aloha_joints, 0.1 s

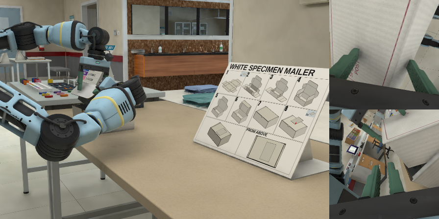R joints 76 33 -32 85 125 -76 -20, 547 -112 152, -12 98 -12, 68 -1 -73, 15. L joints 136 7 -105 56 -63 95 -43, 592 57 150, -18 0 -98, -98 0 18, 89. Torso joints 346. Base. Camera 3 -1356 331, 54 82 -17, 83 -55 0
[2.380, 0.117, -1.832, 0.978, -1.096, 1.657, -0.749, 0.81, 1.330, 0.575, -0.554, 1.481, 2.184, -1.332, -0.349, 0.14, 0.346, 0.000, 0.000, 0.000]

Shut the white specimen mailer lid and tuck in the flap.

[2.379, 0.117, -1.833, 0.978, -1.098, 1.653, -0.749, 0.80, 1.331, 0.578, -0.552, 1.478, 2.186, -1.338, -0.351, 0.14, 0.346, 0.000, 0.000, 0.000]
